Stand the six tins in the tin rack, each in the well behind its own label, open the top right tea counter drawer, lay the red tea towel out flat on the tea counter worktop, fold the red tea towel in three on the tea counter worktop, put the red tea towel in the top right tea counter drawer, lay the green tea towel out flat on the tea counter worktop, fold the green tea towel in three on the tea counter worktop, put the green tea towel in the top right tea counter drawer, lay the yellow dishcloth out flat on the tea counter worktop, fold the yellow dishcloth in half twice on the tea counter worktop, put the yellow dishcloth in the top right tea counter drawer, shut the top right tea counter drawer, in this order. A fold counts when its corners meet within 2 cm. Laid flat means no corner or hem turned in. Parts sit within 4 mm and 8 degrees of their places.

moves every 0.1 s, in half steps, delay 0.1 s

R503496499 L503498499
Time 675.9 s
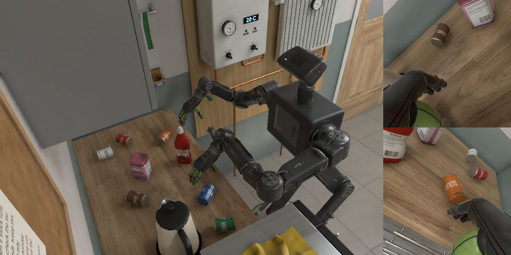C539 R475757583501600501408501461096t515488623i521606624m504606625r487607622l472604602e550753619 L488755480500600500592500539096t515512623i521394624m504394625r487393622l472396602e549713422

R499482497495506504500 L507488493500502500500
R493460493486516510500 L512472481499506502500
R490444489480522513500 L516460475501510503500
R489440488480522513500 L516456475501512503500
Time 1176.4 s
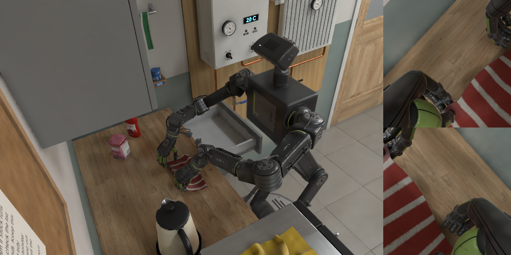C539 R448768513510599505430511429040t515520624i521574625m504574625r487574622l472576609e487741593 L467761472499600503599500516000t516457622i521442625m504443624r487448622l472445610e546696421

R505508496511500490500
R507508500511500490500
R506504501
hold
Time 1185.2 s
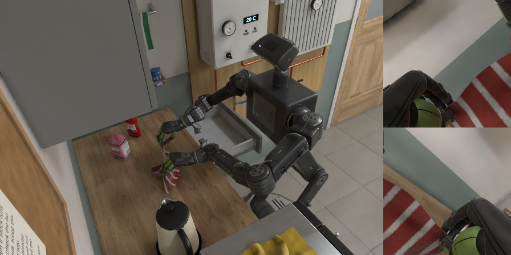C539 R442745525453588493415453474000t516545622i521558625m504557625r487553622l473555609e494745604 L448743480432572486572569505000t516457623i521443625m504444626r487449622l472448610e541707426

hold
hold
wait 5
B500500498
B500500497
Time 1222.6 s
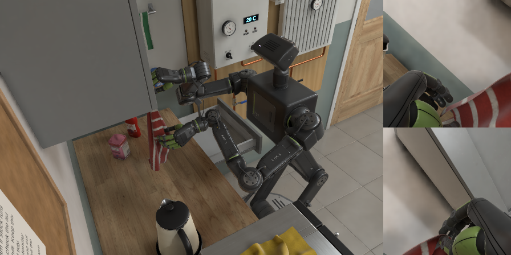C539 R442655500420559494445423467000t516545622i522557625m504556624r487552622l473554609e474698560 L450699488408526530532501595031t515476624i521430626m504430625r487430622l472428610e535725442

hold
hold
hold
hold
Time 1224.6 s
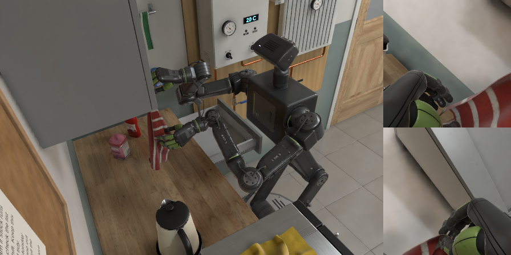C539 R442655500420559495445423467000t516545622i522557625m504556624r487552622l473554609e474698560 L450699488408526530532501595031t515476624i521430626m504430625r487430622l472428610e535725442

hold
hold
hold
hold
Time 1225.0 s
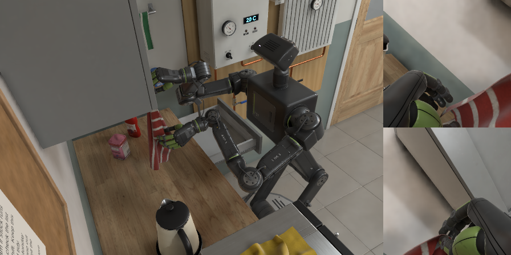C539 R442655500420559495445423467000t516545622i522557625m504556624r487552622l473554609e474698560 L450699488408526530532501595031t515476624i521430626m504430625r487430622l472428610e535725442

hold
hold
hold
hold
hold
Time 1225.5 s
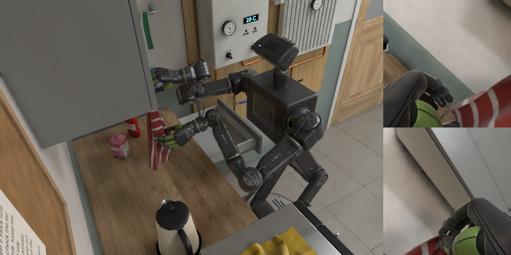C539 R442655500420559495445423467000t516545622i522557625m504556624r487552622l473554609e474698560 L450699488408526530532501595031t515476624i521430626m504430625r487430622l472428610e535725442

hold
hold
hold
hold
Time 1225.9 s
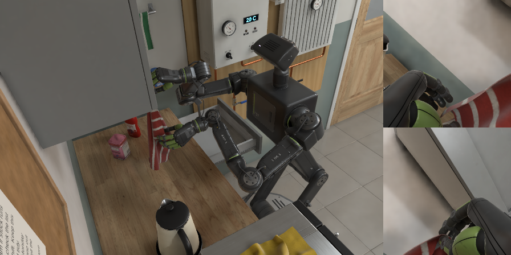C539 R442655500420559495445423467000t516545622i522557625m504556624r487552622l473554609e474698560 L450699488408526530532501595031t515476624i521430626m504430625r487430622l472428610e535725442

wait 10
L498494503
L493492507
L490492508
L492492509
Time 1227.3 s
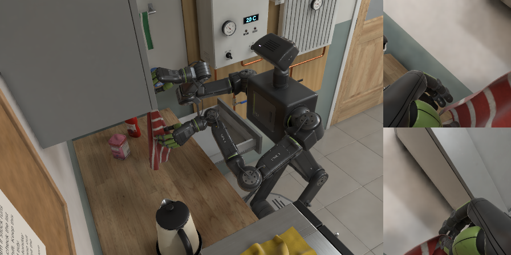C539 R442655500420559495445423467000t516545622i522557625m504556624r487552622l473554609e474698560 L448698489408526530532501595031t515476624i521430626m504430625r487430622l472428610e534724443

L497494505
hold
hold
Lt500495500i500505500m500505500r500505500l500505500
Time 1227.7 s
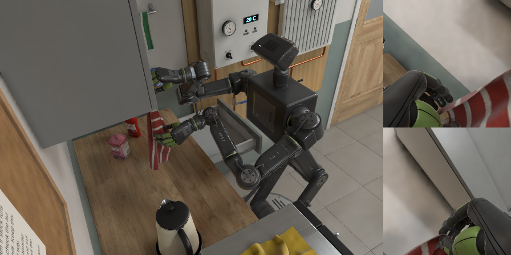C539 R442655500420559495445423467000t516545622i522557625m504556624r487552622l473554609e474698560 L447697490408526530532501595031t515476624i521430626m504430625r487430622l472428610e533724444

hold
Lt500499500i500501500m501500500r500506500l501506499
Lt501492498i500505498m500501499r500505500l501505499
Lt500496500i500506500m500505500r500505500l500505500
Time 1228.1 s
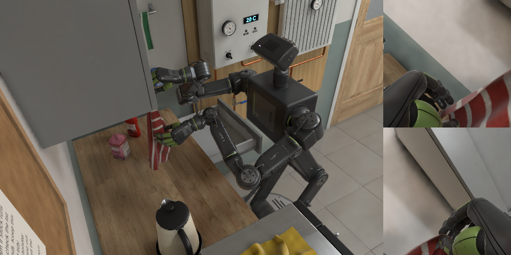C539 R442655500420559494445423467000t516545622i522557625m504556624r487552622l473554609e474698560 L447697490408526530532501595023t515471624i521435625m504433625r487437622l473435609e533724444

Li500504500m500504500
Lt500499501i500503501m500504501
Lt500499500i500501500m500501500r500504500l500503500
Lt501488496i499507498m500504499r500504500l500504500
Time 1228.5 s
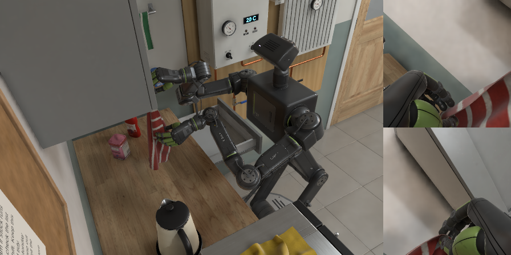C539 R442655500420559495445423467000t516545622i522557625m504556624r487552622l473554609e474698560 L447697490408526530532501595014t515468624i521440626m504438625r487441622l472439609e533724444

Lt502476491i499513495m500507497r500504500l500504500
Lt503473488i499515494m500508497
Lt502480491
Li500513495m500506498r500502500l500502500
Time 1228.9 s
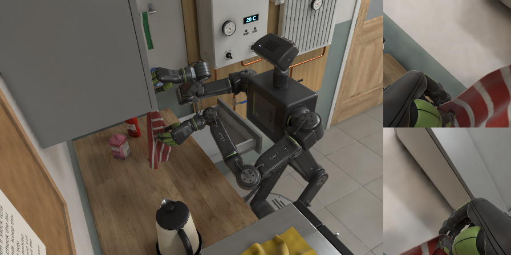C539 R442655500420559495445423467000t516545622i522557625m504556624r487552622l473554609e474698560 L447697490408526530532501595000t516458621i520444624m504442624r487444622l472443609e533724444

Lt503480490i500514495
Lt502479490i499515494m501507498r500502499l500502500
Lr500502499l501502500
Lt502478490i499516494r500502500
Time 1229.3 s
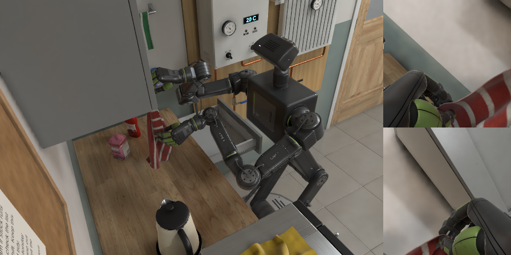C539 R442655500420559495445423467000t516545622i522557625m504556624r487552622l473554609e474698560 L447697490408526530532501595000t516457622i520444625m504443624r487447621l472445609e533724444

Lt503478489m500507497l500502500
Lt503477489i500517493r500501500
Li500517493m500508497r500502500
Ll500501500
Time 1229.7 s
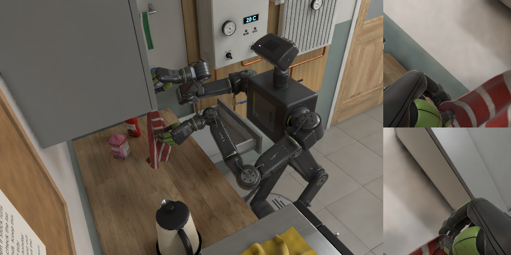C539 R442655500420559495445423467000t516545622i522557625m504556624r487552622l473554609e474698560 L447697490408526530532501595000t516457622i520444625m504444625r487449622l472447609e533724444

hold
Lt501476488
Lt501476488
Ll500501500
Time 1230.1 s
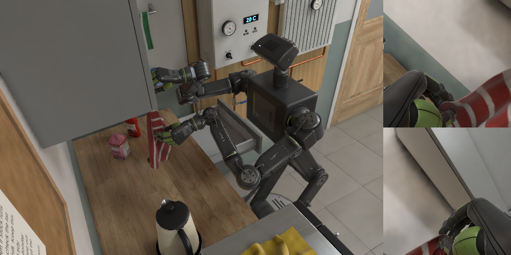C539 R442655500420559495445423467000t516545622i522557625m504556624r487552622l473554609e474698560 L447697490408526530532501595000t518457622i524445625m504444625r487450622l472448609e533724444

Lm500508496
hold
hold
Li496517493
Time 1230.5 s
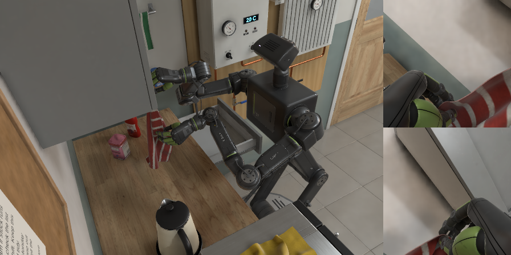C539 R442655500420559495445423467000t516545622i522557625m504556624r487552622l473554609e474698560 L447697490408526530532501595000t517455621i524445625m503447624r487450622l472449609e533724444

Li496517493r500501500
Li497518493
Lm501504499
Li498518492
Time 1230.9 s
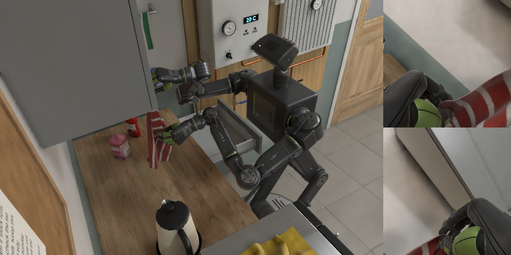C539 R442655500420559495445423467000t516545622i522557625m504556624r487552622l473554609e474698560 L447697490408526530532501595000t516453621i524446626m504448623r487451622l472449609e533724444

Lm501505498l500501500
Lt502479490r500501500
Li493515493
hold
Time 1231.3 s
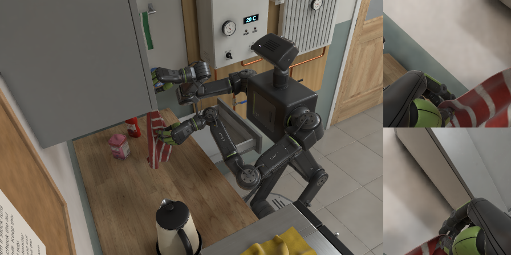C539 R442655500420559494445423467000t516545622i522557625m504556624r487552622l473554609e474698560 L447697490408526530532501595000t516452621i526447625m504448624r487451622l472449609e533724444

Li494517493
Li497518492
Lm501506497l501501500
Lt503480489r500501500
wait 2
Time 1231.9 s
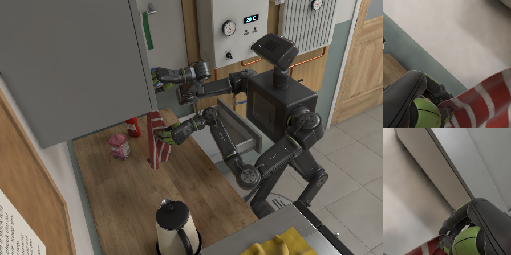C539 R442655500420559495445423467000t516545622i522557625m504556624r487552622l473554609e474698560 L447697490408526530532501595000t516451621i524446626m504448624r487452622l473450609e533724444

hold
R497500498e499500506 L499498490489500498500
R490504494498498499500e500500504 L494498480478498498500
R484506492499498497500 L491498473475498499500
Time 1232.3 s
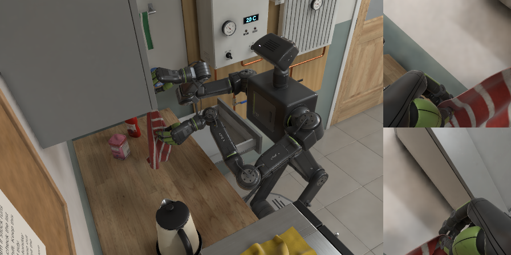C539 R441655500420559494445423467000t516545622i522557625m504556624r487552622l473554609e473698560 L447697488408528529531505595000t516451621i524446626m504448624r487453622l473450609e533722442

R479510492499496497500 L489498472476498497500
R478508491497496498500 L490496470476498497500
R476508490497496498500 L489496469473498497500
R476508490497496498500 L488498467473498497500e507478478
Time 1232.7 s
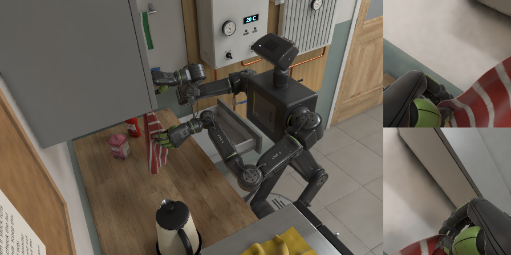C539 R436658498421561491444424467000t516545622i522557625m504556624r487552622l473554609e473701561 L444698482409535521530522593000t515451621i524446626m504448624r487453622l473450609e535719438

R474512489497496498500 L487496464473498497500e508476476
R472512488497496498500 L486494463473498497500e507478481
R471512486497494498500 L484492462473498497500e505478484
R471512486497494498500 L483494463473498497500
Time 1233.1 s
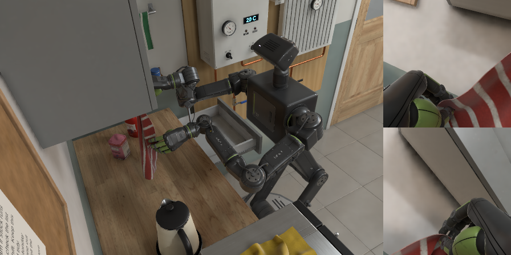C539 R430660495423562487444424467000t516545622i522557625m504556624r487552622l473554609e473703562 L440697474409540512529540587000t515451621i524446626m504447624r487453622l473450609e536714434

R468514487497494498500 L482492461473498497500
R469512485497494498500 L479490461473498497500
R466514486497496498500 L479488461472498499500
R466514486495496497500 L479488461471498498500
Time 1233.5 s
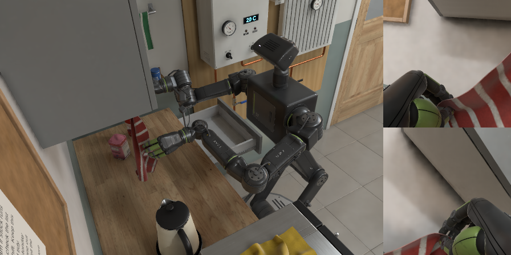C539 R422664492425564483444425466000t516545622i522557625m504556624r487552622l473554609e474706562 L435696465410543502529556578000t515451621i524446626m504447624r487453622l473450609e538710431

R466514486495494497500 L478486463472498496500e500472493
R466514483497494498500 L477484465473498497500
R465514485497494498500 L477484465475498499500
R466514486497494498500 L476484466475498499500
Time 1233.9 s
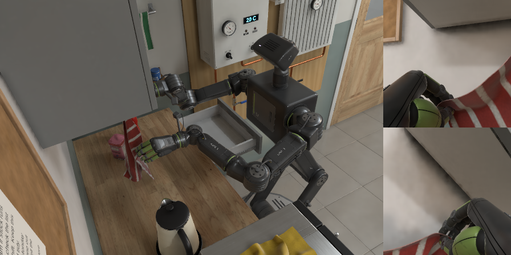C539 R414668488427565478443425466000t516545622i522557625m504556624r487552622l473554609e474707561 L429694457411544492529571565000t515451621i524446626m505447624r487453622l473450609e538705429

R466514486495494497500 L475480468473498497500
R466514486495494497500 L476480471473498497500
R466514486497494498500 L475480472476498497500
R466512486497496498500 L475480475478498498500e489476510
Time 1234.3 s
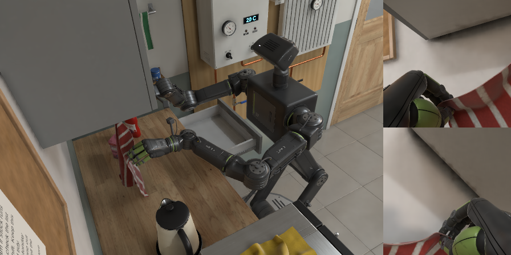C539 R406672484430566473443426465000t516545622i522557625m504556624r487552622l473554609e474707560 L423690449412544481530581550000t515451621i524447626m505447624r487453622l473450609e537701429

R468512487497496498500 L475480475477498500500
R470512488497494498500 L477480476477498500500
R470512488497494498500 L475480480478498498500
R472510488497496498500 L476480482480498497500
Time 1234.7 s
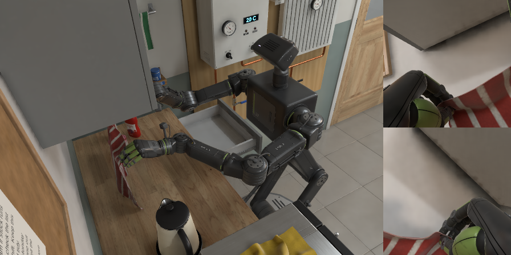C539 R399675481433567469442426465000t516545622i522557625m504556624r487552622l473554609e475706558 L417687443413541473530588536000t515451621i524447626m505447624r487453622l473450609e535697432

R474510489497496498500 L477482483482498498500
R476510490497496498500 L479482485482498498500
R478510491497496498500 L481480486482500498500
R479508492497496498500 L481482488484500499500
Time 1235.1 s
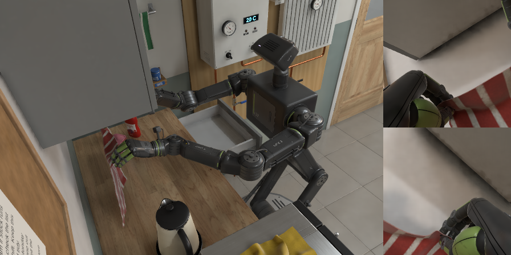C539 R392678478435568466442427464000t516545622i522557625m504556624r487552622l473554609e475704556 L411683439414538466531592524000t515451621i524447626m505447624r487453622l473450609e533694435

R481506493 L483486489487498499500
R484506492498498499500 L484486492487498499500
R488506493498498499500 L487486494488500500500
R492502497498498499500 L495490497
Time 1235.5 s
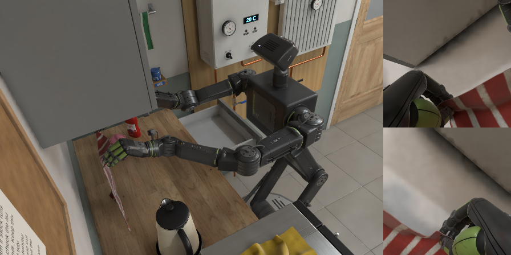C539 R388680476437568463442427464000t516545622i522557625m504556624r487552622l473554609e476702553 L407680437415535461532594515000t515451621i524447626m505447624r487453622l473450609e530693439

R500498500
hold
hold
hold
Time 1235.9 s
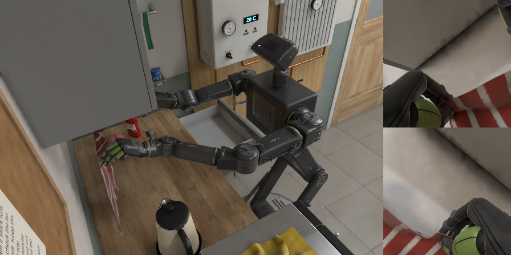C539 R387680476438568462442427464000t516545622i522557625m504556624r487552622l473554609e476702553 L406680437415535461532594514000t515451621i524447626m505447624r487453622l473450609e530693439

hold
hold
L504498500
hold
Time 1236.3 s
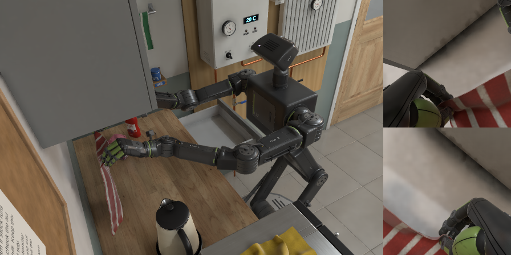C539 R387680476438569462441427464000t516545622i522557625m504556624r487552622l473554609e476702553 L406680437415535461532594514000t515451621i524447626m505447624r487453622l473450609e530693439

hold
hold
hold
hold
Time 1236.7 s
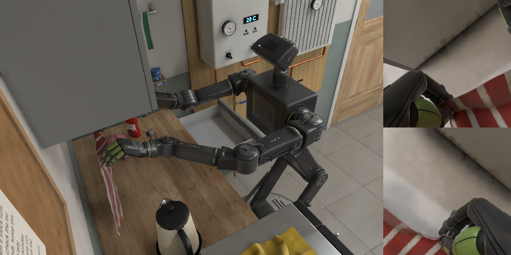C539 R387680476438569462441427464000t516545622i522557625m504556624r487552622l473554609e476702553 L406680437415535461532594514000t515451621i524447626m505447624r487453622l473450609e530693439

hold
hold
hold
hold
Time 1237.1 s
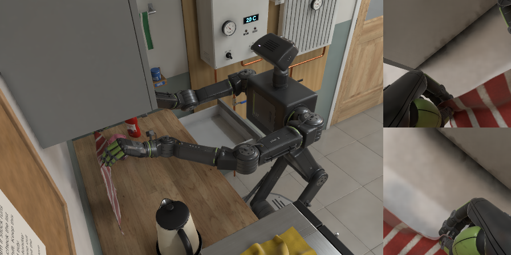C539 R387680476438569462441427464000t516545622i522557625m504556624r487552622l473554609e476702553 L406680437415535461532594514000t515451621i524447626m505447624r487453622l473450609e530693439

hold
hold
hold
hold
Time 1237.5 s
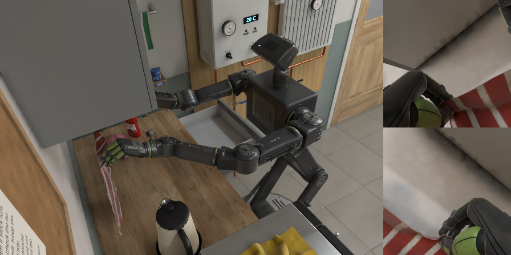C539 R387680476438569462441427464000t516545622i522557625m504556624r487552622l473554609e476702553 L406680437415535461532594514000t515451621i524447626m505447624r487453622l473450609e530693439

hold
hold
hold
hold
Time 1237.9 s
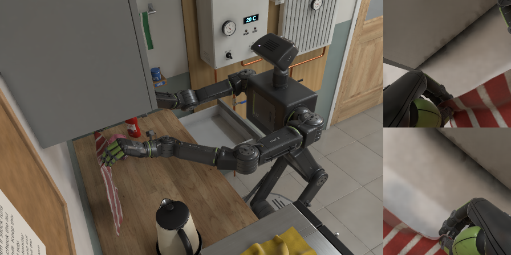C539 R387680476438569462441427464000t516545622i522557625m504556624r487552622l473554609e476702553 L406680437415535461532594514000t515451621i524447626m505447624r487453622l473450609e530693439

hold
hold
hold
hold
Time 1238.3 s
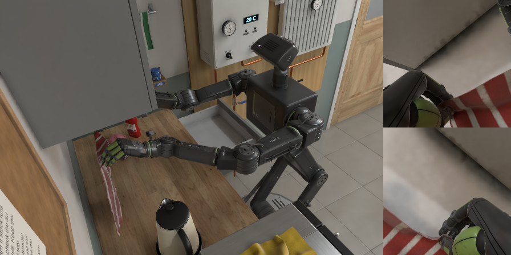C539 R387680476438569462441427464000t516545622i522557625m504556624r487552622l473554609e476702553 L406680437415535461532594514000t515451621i524447626m505447624r487453622l473450609e530693439

hold
hold
hold
Le496490507
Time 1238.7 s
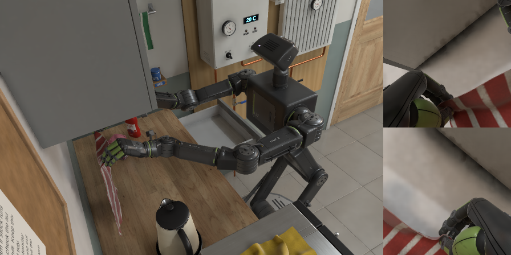C539 R387680476438569462441427464000t516545622i522557625m504556624r487552622l473554609e476702553 L406680437415535461532594514000t515451621i524447626m505447624r487453622l473450609e530693439

hold
Le495474508
Le496466510
L504494500e497464512
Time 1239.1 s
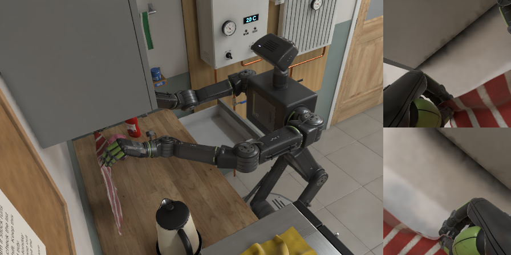C539 R387680476438569462441427464000t516545622i522557625m504556624r487552622l473554609e476702553 L406680437415534461532594514000t515451621i524447626m505447624r487453622l473450609e530687440

Le496470514
Le498472515
L503496502e496472518
Le494480517
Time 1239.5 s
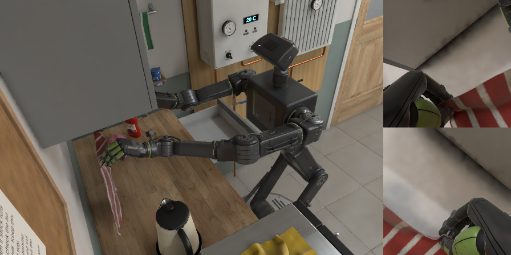C539 R387680476438569462441427464000t516545622i522557625m504556624r487552622l473554609e476702553 L406680437415535461532594514000t515451621i524447626m505447624r487453622l473450609e530680442

hold
hold
hold
hold
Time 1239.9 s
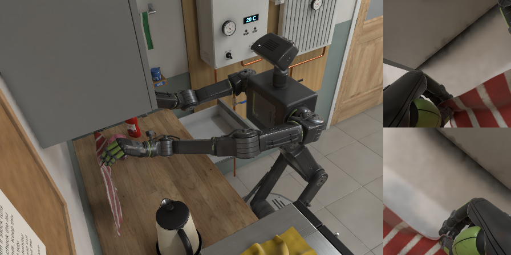C539 R387680476438569462441427464000t516545622i522557625m504556624r487552622l473554609e476702553 L406680437415535461532594514000t515451621i524447626m505447624r487453622l473450609e530679442

hold
L504496500
R510502504 L509502501
R521514511502500497500 L520518506500500496500
R533526518505498492500e495526530 L529534511503500492500
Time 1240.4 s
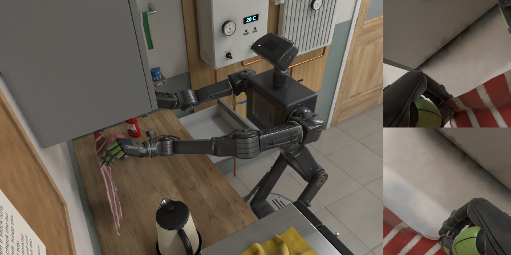C539 R388681477438569462441427464000t516545622i522557625m504556624r487552622l473554609e475704555 L407681437415535461532594514000t515451621i524447626m505447624r487453622l473450609e531678441

R540532523506498490500 L534538514503500492500
R540532523505498492500 L534540514504500490500e512500481
R539534520505498492500 L534540514502502489500e513494482
R537536521506498490500 L534540514502502489500
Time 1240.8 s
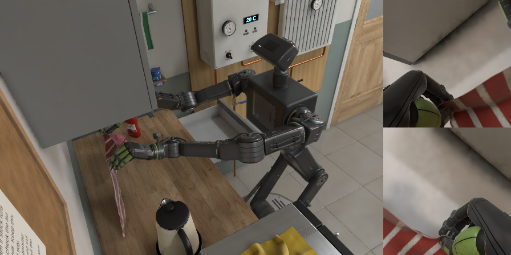C539 R396689481443574465437433461000t515545622i522557625m504556624r487552622l473554609e475711562 L413690440417542462539591516000t515451621i524447626m505447624r487453622l473450609e535677435

R535536519506498490500 L535540512505500489500
R536534518506498490500 L534538514506502487500
R536536518507498488500 L534538514506502487500
R537536516507498488500 L535538515505500489500
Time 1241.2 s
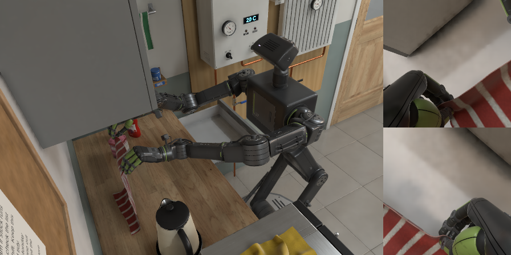C539 R403697485449580467433440457000t515545622i522557625m504556624r487552622l473554609e475717567 L420699443421550465546587518000t515451621i524447626m505447624r487453622l473450609e538678431

R534536517508498491500 L535538515503500488500e508498491
R534538517508498491500 L534536517504502486500e507496493
R534538517506498490500 L533534516506502487500e508500491
R534538517506498490500 L534536517505500489500e508504491
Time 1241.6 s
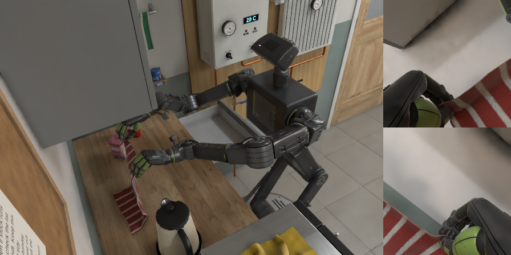C539 R411706489456585471429447453000t515545622i522557625m504556624r487552622l473554609e476722572 L427708446425558467554582520000t515451621i524447626m505447624r487453622l473450609e540677428

R534538517506498490500 L534536517505500489500e503504495
R534538517507500488500 L534536517504502486500e508502491
R534538517507500488500 L536536518504502486500e508502491
R535538515508498491500 L536536518505500489500e503506495
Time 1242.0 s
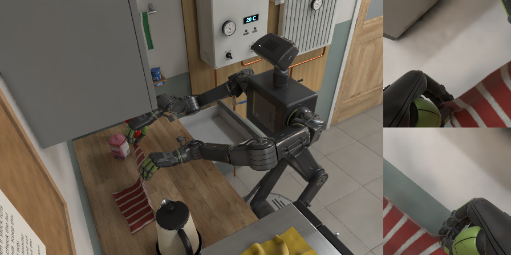C539 R418715493463589475426455450000t515545622i522557625m504556624r487552622l473554609e477726576 L435716450431565470562576522000t515451621i524447626m505447624r487453622l473450609e542678426

R535536515508498491500 L536536518505500489500e503504495
R534538517506498490500 L536534518506502487500e503504495
R534536517506498490500 L536534518506502487500e503506495
R537536516507498488500 L536534518503500488500e502506497
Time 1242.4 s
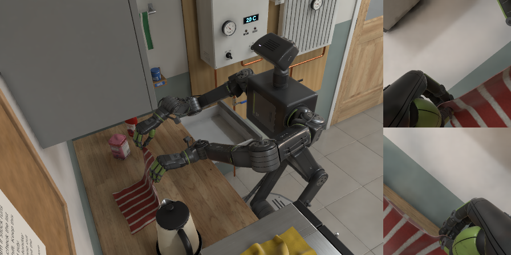C539 R425724496469593479424463447000t515545622i522557625m504556624r487552622l473554609e479730580 L442725454436572473568569524000t515451621i524447626m505447624r487453622l473450609e543678425

R537536516507498488500 L536534518503500488500e502504497
R536536518506498490500 L538532519506502487500e502504497
R538534519508498491500 L538532519506502487500e503506495
R539532517509500489500 L538530519504502486500e502504497
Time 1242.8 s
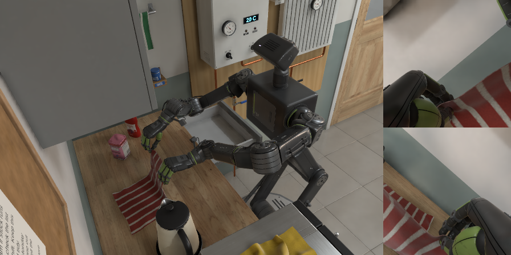C539 R433732500477596483422472445000t515545622i522557625m504556624r487552622l473554609e481734584 L450733458443579476574562526000t515451621i524447626m505447624r487453622l473450609e544679424

R539532517509500489500 L539530517504502486500e501504498
R538532519506498490500 L539528517504500486500e501502498
R538532519506498490500 L539530520504500486500e502502497
R539532520509498489500 L540528523506502487500e501504498
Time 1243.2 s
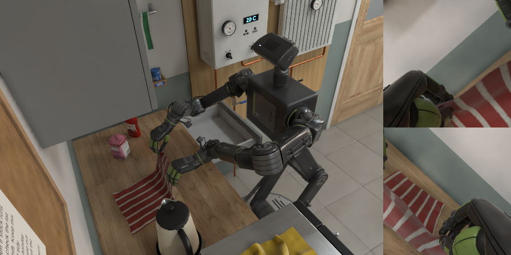C539 R442740504485598489420481443000t515545622i522557625m504556624r487552622l473554609e484737587 L458740462451585479580553527000t515451621i524447626m505447624r487453622l473450609e545680423

R541532518509498489500 L541528521506502487500e501504498
R541530518509498489500 L542528519504502486500
R541532518507498488500 L542528519504502486500
R541532518506498490500 L541528521504500486500
